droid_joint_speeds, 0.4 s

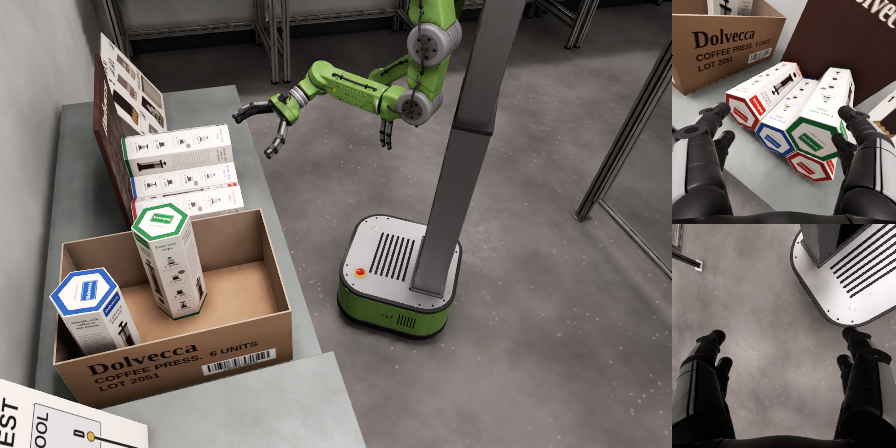R joints 26 -21 17 50 5 -77 -49, 125 -293 630, -39 -10 -92, 52 79 -31, 126, tips 18 -74 147, 18 74 147, -18 74 147, -18 -74 147. L joints -16 -21 11 99 95 83 -8, 463 305 947, 55 70 -45, 83 -40 40, 121, tips 19 68 147, 18 -68 147, -18 -69 147, -18 69 147. Torso joints 841. Base. Camera -63 1390 1821, 17 -68 -72, -96 -29 5

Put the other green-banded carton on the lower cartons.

[0.00, 0.00, 0.00, 0.00, 0.00, 0.00, 0.00, 0.00, 0.000, 0.000, 0.000, 0.000, 0.000, 0.000, 0.000, 0.000, 0.000, 0.000, 0.000, 0.000, 0.46, 0.07, 0.30, 0.23, 0.50, 0.63, -0.32, 0.05, 0.000, 0.000, 0.000, 0.000, 0.000, 0.000, 0.000, 0.000, 0.000, 0.000, 0.000, 0.000, 0.000, 0.000, 0.000, 0.000]
